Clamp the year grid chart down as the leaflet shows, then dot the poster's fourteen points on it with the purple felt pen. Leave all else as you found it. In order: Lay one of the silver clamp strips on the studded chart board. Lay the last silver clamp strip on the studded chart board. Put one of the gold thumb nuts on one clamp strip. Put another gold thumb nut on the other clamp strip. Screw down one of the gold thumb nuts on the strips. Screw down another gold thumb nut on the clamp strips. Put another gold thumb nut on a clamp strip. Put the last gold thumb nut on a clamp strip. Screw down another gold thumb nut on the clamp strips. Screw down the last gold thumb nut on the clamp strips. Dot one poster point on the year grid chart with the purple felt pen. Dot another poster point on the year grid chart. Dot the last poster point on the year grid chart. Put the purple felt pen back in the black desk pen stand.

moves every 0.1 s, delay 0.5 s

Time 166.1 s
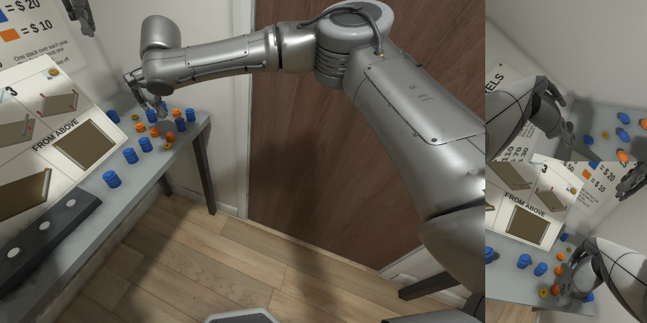C548 R435589377500600500421500562021t515524622i517577624m507547580r489543572e542530338 L393549416499600500538500407021t515475622i517423623m507453580r489456571e390513304

R503513498 L502518498
R505524498 L502534499
R506530498 L503545499
R505528498 L504552499e493523503
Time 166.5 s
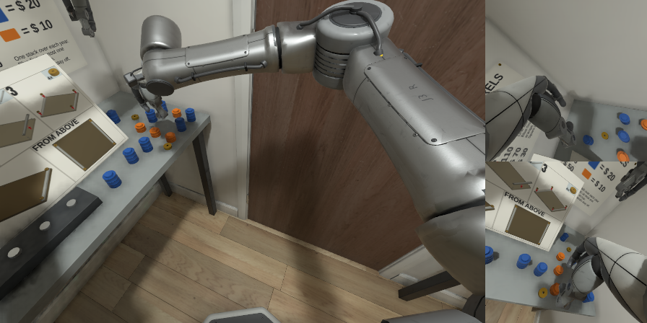C548 R435589377500600500421500562021t515524622i517577624m507547580r489543572e542531338 L393549416499600500538500407021t515475622i517423623m507453580r489456571e390513304

R504518498 L503553499e494523502
R503508498 L503554498e495526503
L503554497500501499500e496528504
L503553498e499528506
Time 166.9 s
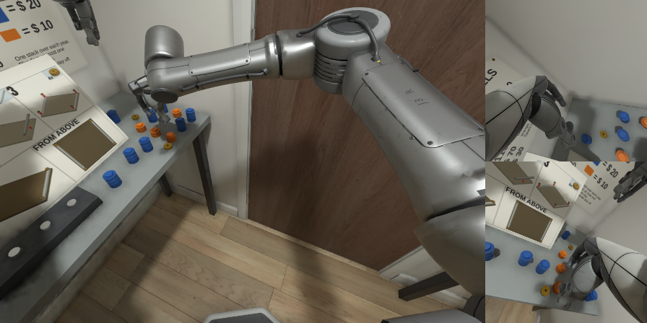C548 R436595377500600500421500562021t515524622i517577624m507547580r489543572e543534339 L393557416499600500538500407021t515475622i517423623m507453580r489456571e388516304

L503549499
R501499499 L503538499501500500500
L503524499
L502511498
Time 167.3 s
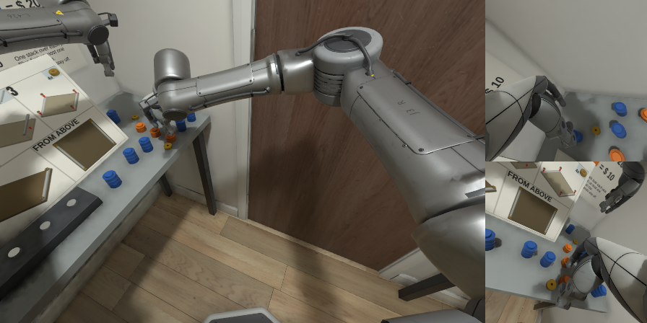C548 R437604376500600500421500562021t515524622i517577624m507547580r489543572e544540340 L394580416499600500538500407021t515475622i517423623m507453580r489456571e384526304

hold
hold
hold
hold
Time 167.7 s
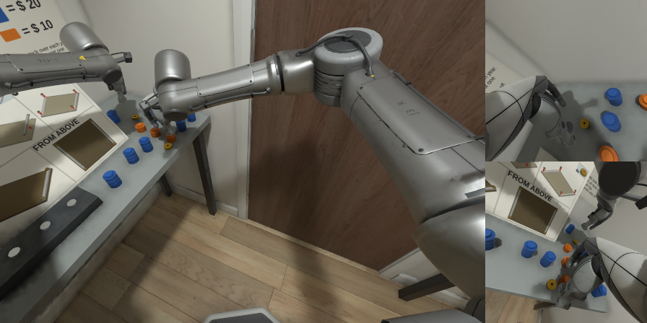C548 R437604376500600500421500562021t515524622i517577624m507547580r489543572e544540340 L395601416500600500537500407021t515475622i517423623m507453580r489456571e383536305

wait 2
R501504499500501500500 L501504499
R501511499 L501511500
R501522500 L501521501
R502530500e495520500 L501528501
R502531500e495519500 L502530500
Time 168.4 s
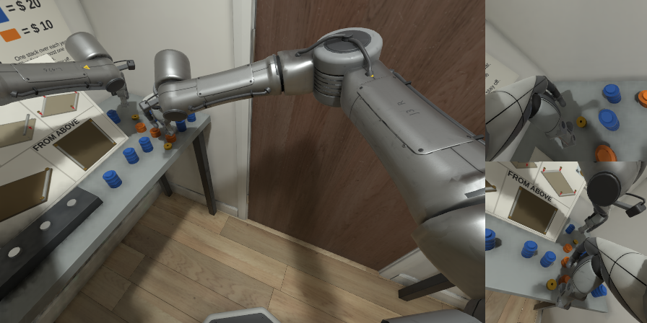C548 R437604376500600500421500562021t515524622i517577624m507547580r489543572e544540340 L395604416500600500537500407021t515475622i517423623m507453580r489456571e382538306

R501526499 L501526499
R501520498 L501519498
R501512499 L501511498
R501506499 L501506498
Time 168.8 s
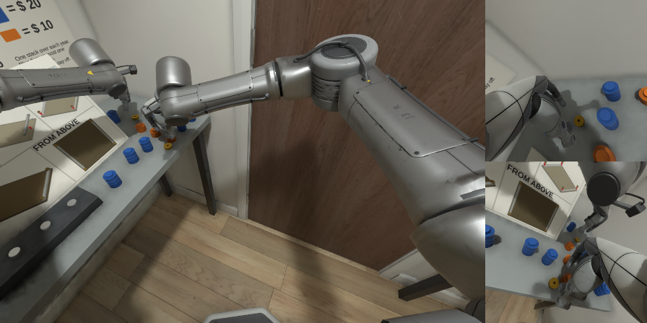C548 R437609376500600500422500562021t515524622i517577624m507547580r489543572e543544340 L395609417500600500537500407021t515475622i517423623m507453580r489456571e383541307

L501501499e505501504
hold
hold
Rt500501500i500499500 Lt501498500i500501500
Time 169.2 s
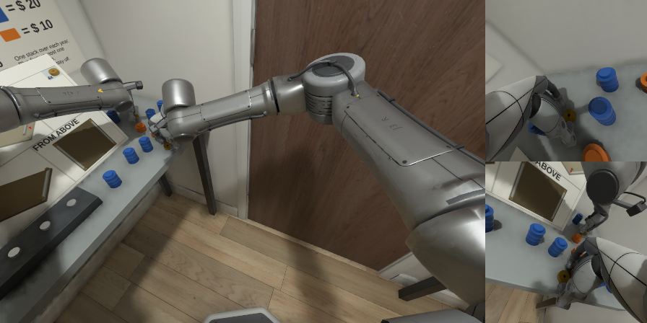C548 R437620376500600500422500562021t515524622i517577624m507547580r489543572e543550340 L395620417500600500537500407021t515475622i517423623m507453580r489456571e384547307

Rt501505500i501495500 Lt501495500i500505501
hold
Ri501495500 Lt501495500i500505500
Rt501504500i500495500 Lt501495500i501506500
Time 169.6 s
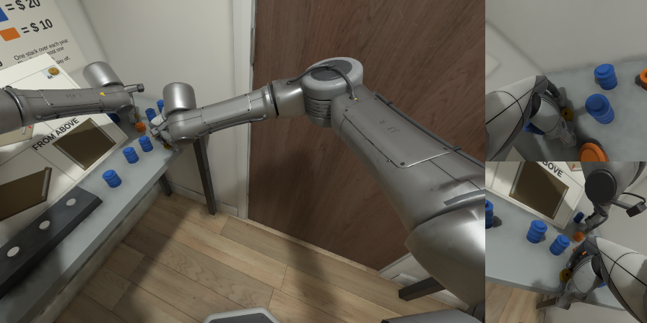C548 R437622377500600500422500562021t515524622i517577623m507547580r489543572e542551340 L396621417500600500537500407021t515475622i517423623m507453580r489456571e384547308

Rt501504500 Lt501495500i501506500
Rt501504500i500495500 Lt500499499i500502499
Rt500501500i500498499 Lt501495498i501505497m500500499r500500499
Rt500505498i501494497m500500498r500501498 Lt501490497i502510495m500500496r500500497
Rt501510497i502490495m500500496r500500497 Lt501487496i502512495
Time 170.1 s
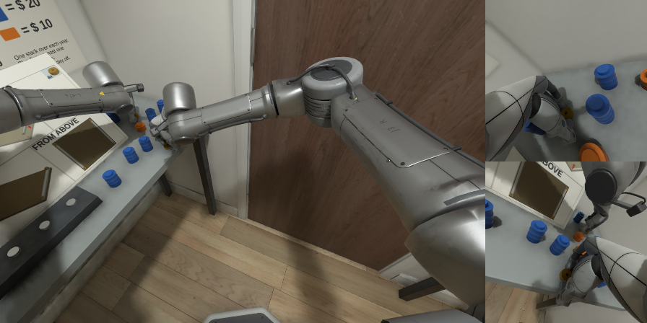C548 R437622377500600500422500562015t516529622i518572623m507547580r489543572e543551340 L395621417500600500537500407014t516471622i518428624m507453580r489456571e384547308

Rt501511497i502489496r500500497 Lt501488497m500500497r500500497
Rt501511497m500500497r500500497 Lt500490497i501510496m500500497r500500497
Rt501511497m500500497r500500497 Lt500494499i501506498m500500497r500500497
Rt501511497m500500497r500500497 Lt500496499i501505498m500500497r500500497
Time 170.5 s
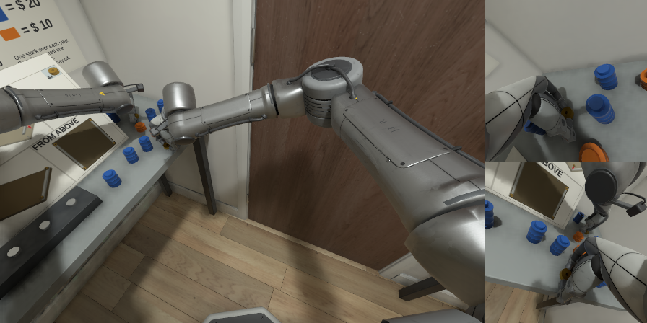C548 R437622377500600500422500562011t516531622i518569624m507547580r489543572e542551340 L395621417500600500537500407012t516469622i518430624m507453580r489456571e384547308

Rt501511497i502489496m500500497r500500497 Lt500495499m500500497r500499497
R501497499t501510497m500500497r500501497 L501497498m500500497r500499497
R501492499t500510497m500500497r500501497 L501491498m500500497
R502484499t500510497m500500497r500501497 L501482499m500499497r500499498
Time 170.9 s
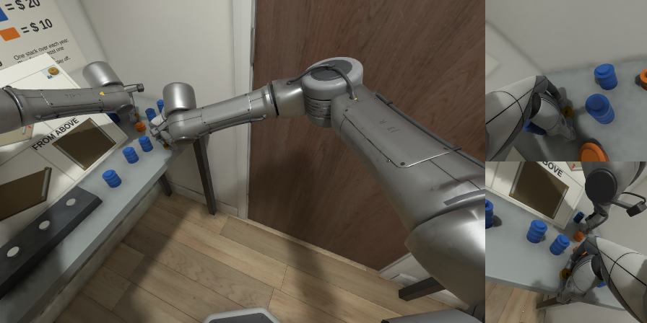C548 R437622377500600500422500562009t517532622i518568623m507547576r489543568e543552340 L396621417500600500537500407009t517467622i518431623m507453576r489456567e384547308

R502471499t500510497m500501497 L502469499
R503459498t500510497r500501498e502472500 L502457497
R510454494t500510497 L503452489500503500500i501506498
R519455490t500510497r500502499 L505451479500505500500
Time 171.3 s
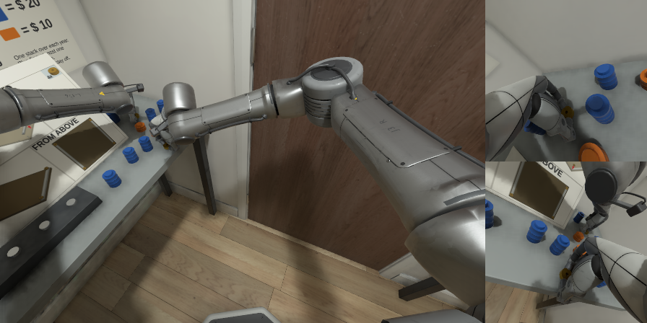C548 R437621376500600500422500562009t517532622i519568623m507547572r489544564e543551340 L395621417500600500537500407010t517468622i518431623m507453572r489455563e384547308

R529461487t500510497 L507456470499507500500t501493498i501507498r500499499
R536464485t500510497 L509457465499508500500t500491497i501508497m500500499
R538467483t500510497e536475496 L509459463499509500500t501490497i502509496e481474472
R536469484t500510497 L509459462499509500500t501489497i502510496e483475472
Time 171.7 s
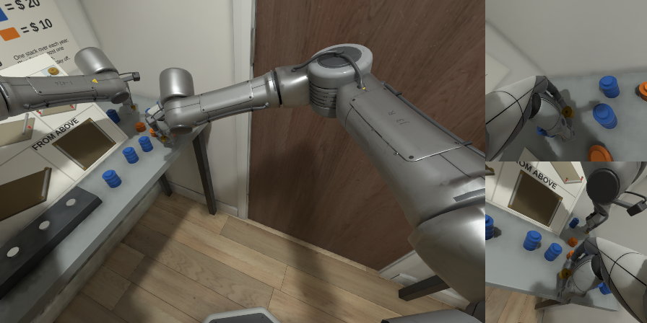C548 R438611376500600500422500562010t517532622i519568623m507548568r489545561e544544340 L396610416500600500537500407011t517468622i518431623m507452569r489454561e383541306

R527476487t500510497 L508460461499509500500t501489497i502512496e485477472
R517485492t500510497 L508460462499509499500t501489497
R508494496t500510497 L508460463498509499500t501489497
R504497499t501510497 L509460463498509500500t501489497i502511495
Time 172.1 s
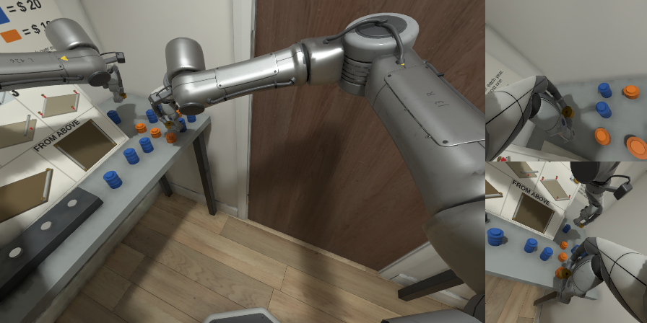C548 R448595372499600501422499562010t517532621i519568623m507548568r489547560e557534340 L398592406500600501528501404010t517468622i518431624m507452569r489453561e374530296

Rt501510497 L510460463499509500500
Rt501510497 L510459462499509499500
Rt501510497 L509459462499509499500
Rt501510497 L509459462499509500500e495484475
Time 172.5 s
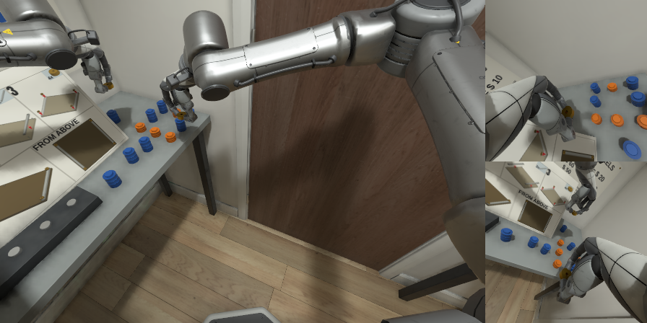C548 R459584367499600501422499562010t517532621i519568623m507548568r489547560e568525338 L401575390499600501515501401010t517467622i518431624m507452568r489453560e366519283

Rt501510497 L509460463499509500500
Rt501510497 L509462466499509500500
L507472474498507500500
L505481483
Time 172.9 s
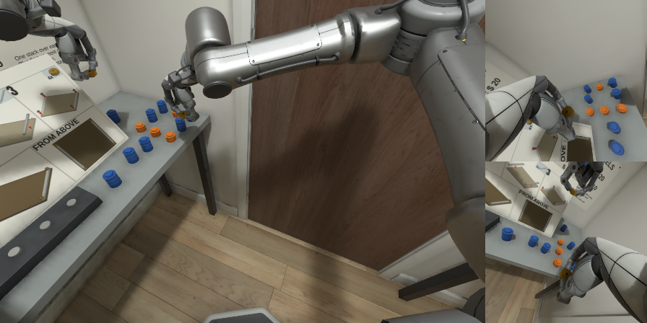C548 R460584367500600500422500562010t517532621i519568623m507548568r489547560e569524338 L405558375500600501502501400009t517467622i518431623m507452568r489453560e361512270

L503490492499502500500
L502496497t501491497i502509496
Lt501494499i501506498
Lt500495499i500504498
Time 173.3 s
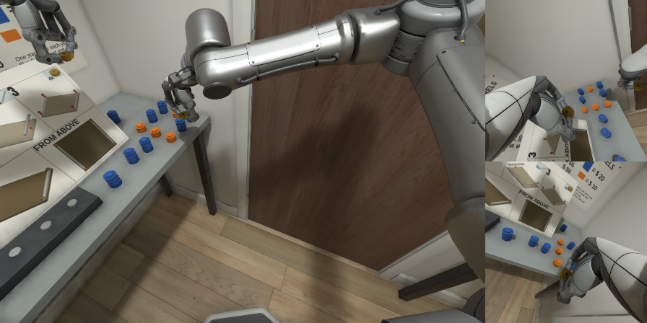C548 R460584367500600500422500562010t517532621i519568623m507548568r489547560e569525338 L408542360500600501489501401010t517467622i518431623m507452568r489453560e358507259

Li500505498
Lm500500501 B498504505
R501499499 B493511514
L498498497500500499500 B487520525
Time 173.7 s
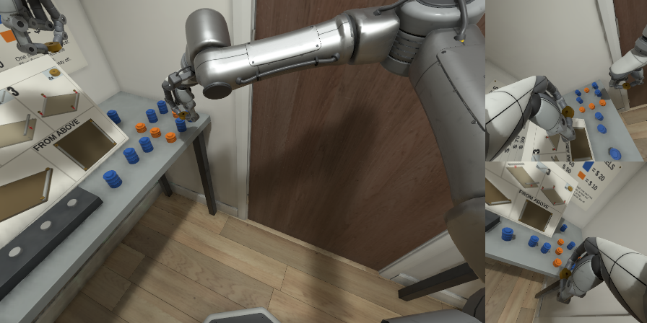C548 R460584367500600500422500562010t517532621i519568623m507548568r489547560e569525338 L409537355499600500485500401010t517467622i518431623m507452568r489453560e358506256

L496498496 B482528535
B478535545
B473541553
B469547560
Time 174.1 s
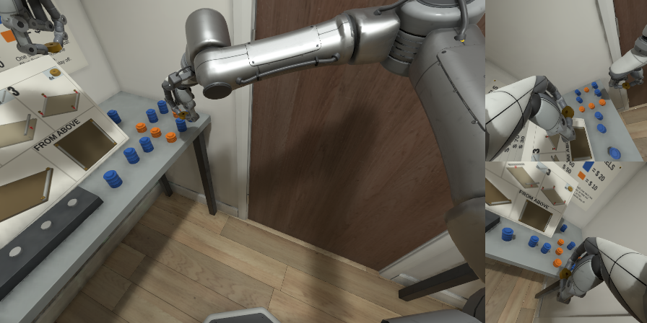C548 R460584367500600500422500562010t517532621i519568623m507548568r489547560e568525338 L409538355499600500485500401010t517468622i518430624m507452568r489453560e358506256

B466551566
B463554572
B461557575
B460558577
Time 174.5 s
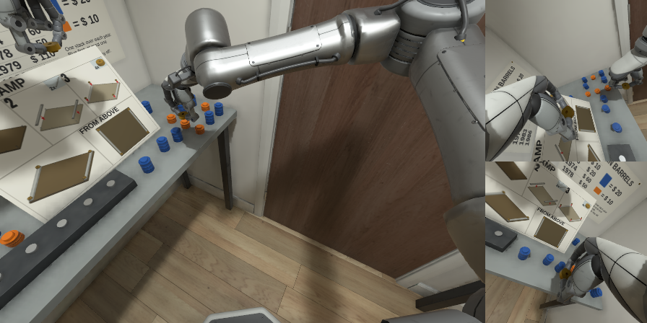C548 R460584366500600500422500562010t517532621i519568623m507548568r489547560e568525337 L409537355500600500485500401010t517468622i518430624m507452569r489453560e358506256

B460558576
B461557575
L503498498 B463555572
B466551568
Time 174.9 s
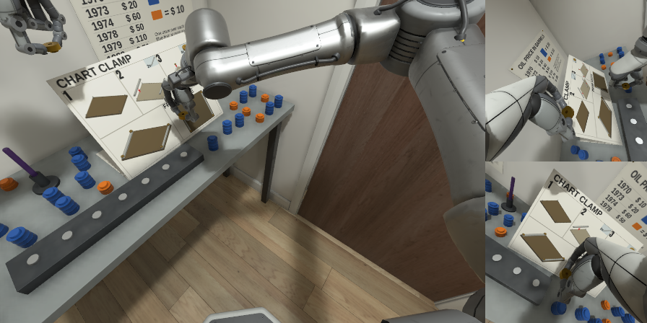C548 R460584366500600500422500562010t517532621i519568623m507548568r489547560e569525337 L409538355500600500485500401010t517468622i518430624m507452569r489453560e358506255

B469547561
B472541554
L503499500500500501500 B477535546
B482528536
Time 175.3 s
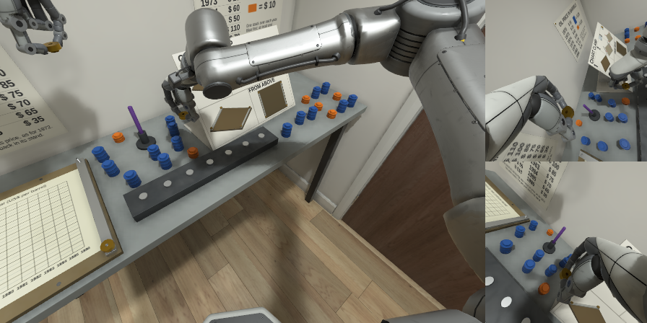C548 R461584367500600500422500562010t517532621i519568623m507548568r489547560e570525338 L409538355501600500485500401010t517468622i518430624m507452569r489453560e359506256

B487521526
B492513516
hold
hold
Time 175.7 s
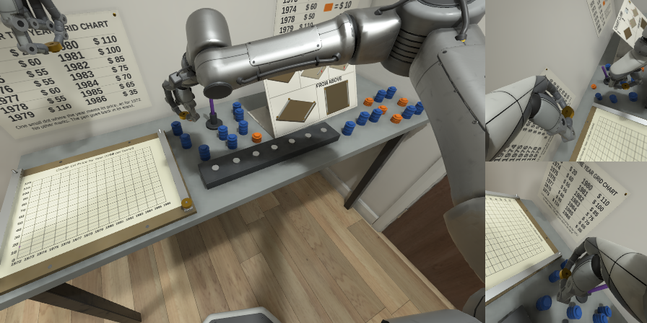C548 R461584367500600500422500562010t517532621i519568623m507548568r489547560e570525338 L410538355501600500485500401010t517468622i518430624m507452569r489453560e359506257

hold
hold
hold
hold
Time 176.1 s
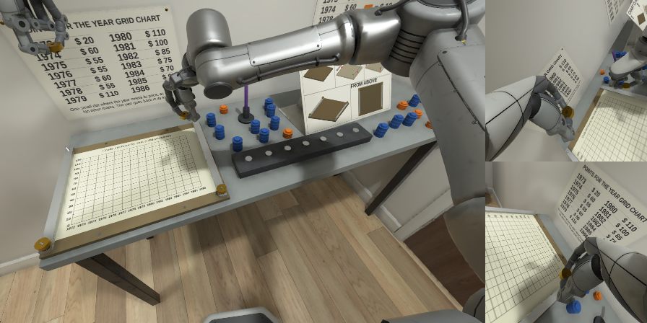C548 R461584367500600500422500562010t517532621i519568623m507548568r489547560e570525339 L410538356500600500485500401010t517468622i518430624m507452569r489453560e359506258

hold
hold
R501500506500501500500 L495501501
R500501515500503500500 L485505503
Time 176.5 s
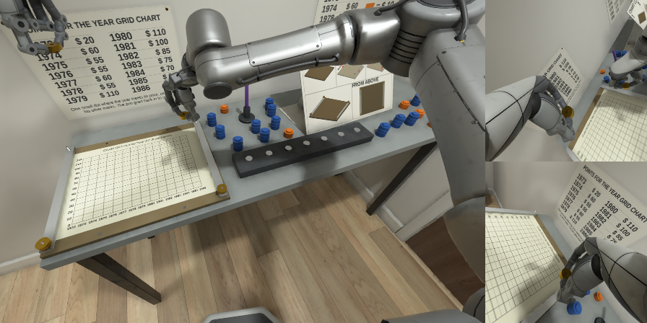C548 R460584367500600500422500562010t517532621i519568623m507548568r489547560e569525338 L409538355500600500485500401010t517468622i518430624m507452569r489453560e358506256

R498504529500506500500 L472511507
R498506541500508500500 L462516510
R498507547500510500500 L456518512i501506498
R499507550501511501500e478510503 L454518512t500493498i501507497
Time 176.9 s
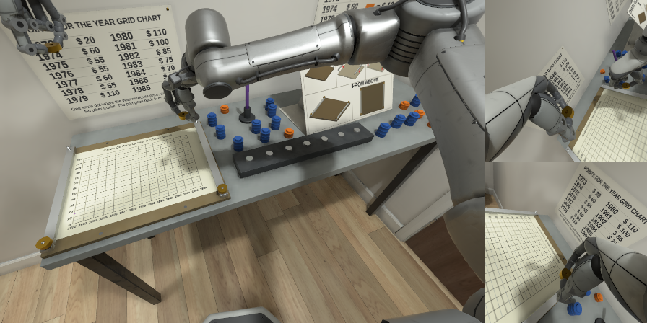C548 R460584367500600500422500562010t517532621i519568623m507548568r489547560e569525338 L409538355500600500485500401010t517468622i518430624m507452569r489453560e358506256

R499509549501510501500e474511503 L454518511t500492498i501509497m500500499
R499513546501509500500 L455518511t501491497i502510496
R499525534502507500500 L455520511t501490497i502511496
R500534521502505500500 L458524511t501488496
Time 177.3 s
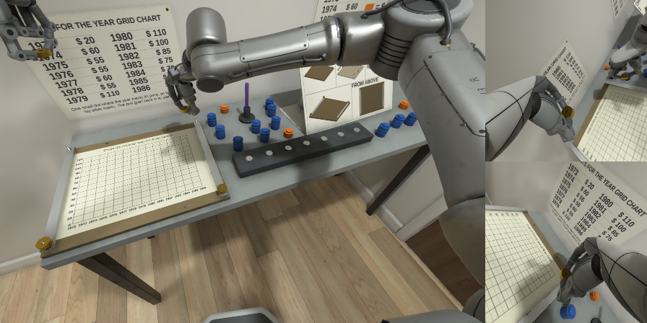C548 R459586379500600499427501568010t517532621i519568623m507548568r489547560e565527339 L398542358500600500485500401010t517468622i518430624m507452569r489453560e356509254

R501531510 L467532509t501489497e499509507
R501520502501501501500 L477540506t501488497i502511496e499509506
R501510499 L488546502t501488497
L496549500t501488496i502512495
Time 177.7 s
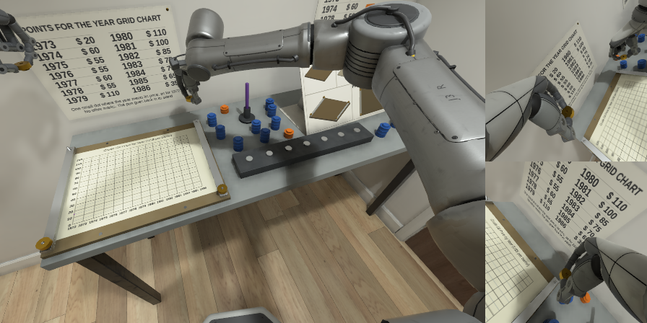C548 R458591399500600498437501578010t517532621i519568623m507548568r489547560e555532340 L378551364500600500485500401010t517468622i518431623m507452568r489453560e354513253

L501551499t501489497
L502552499t501489497
L502551499t501489497
L502547498501501500500t501489496
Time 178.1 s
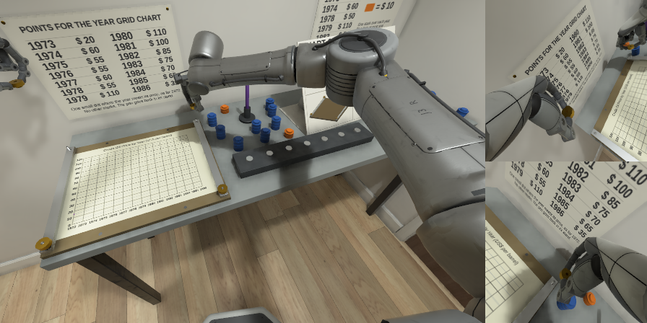C548 R458603405500600499441501581010t517532621i519568623m507548568r489547560e551540340 L363565368500600499485499401009t517467622i518431624m507452568r489453560e354517254

L502535498t501489496e500510509
L502521499t501489496
L502509499t501489497
Lt500493499i501508497
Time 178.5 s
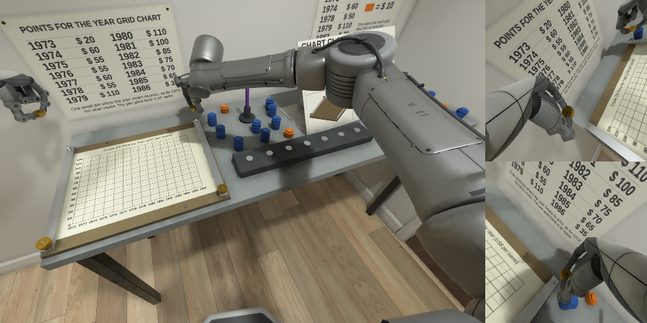C548 R458604405500600500441500581010t517532621i519568623m507548568r489547560e551541341 L361587368500600499485499401009t517467622i518431624m507452568r489453560e352523256

Lt500496499i501505498
hold
Lt500495498
Lm500500501
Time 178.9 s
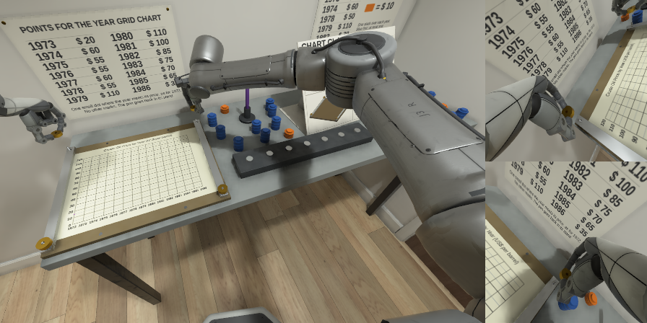C548 R458604405500600500441500581010t517532621i519568623m507548568r489547560e551541341 L362603368500600500484500401009t517467622i518431624m507452568r489453560e352528258

hold
hold
hold
R501503498 L501503499
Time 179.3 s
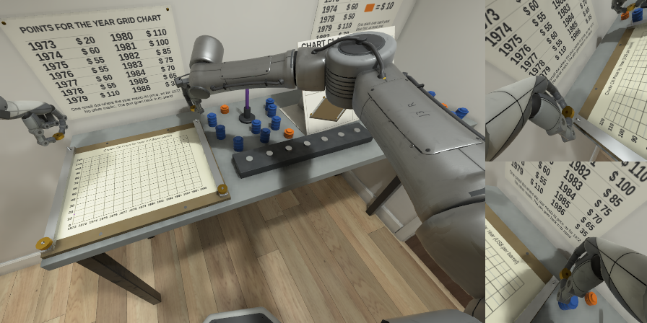C548 R458604405500600500441500581010t517532621i519568623m507548568r489547560e551541341 L362604368500600500485500401010t517468622i518431624m507452568r489453560e352528258

R501508497 L501508499
R501515497 L500514498
R501518497 L500518498500500499500
R501515498e496509500 L500515499
R501509500 L501508500
